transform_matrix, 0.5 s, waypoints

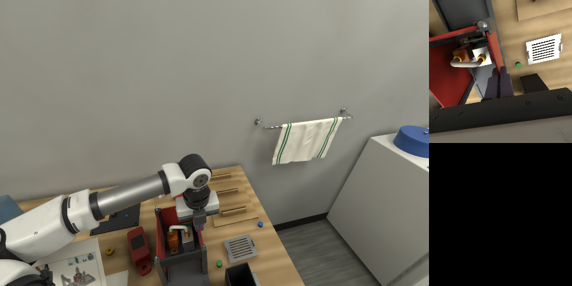R 587 -52 149, 0 0 -100, 1 -100 0, 2. Base. Camera 255 -20 679, 80 -19 -57, -23 -97 0
matrix: 1.000 0.009 0.003 0.587 0.010 -1.000 -0.003 -0.052 0.003 0.003 -1.000 0.149; gripper: 0.002
base: 0.000 0.000 0.000

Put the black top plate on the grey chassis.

matrix: 1.000 0.009 0.004 0.586 0.009 -1.000 -0.006 -0.053 0.004 0.006 -1.000 0.145; gripper: 0.032
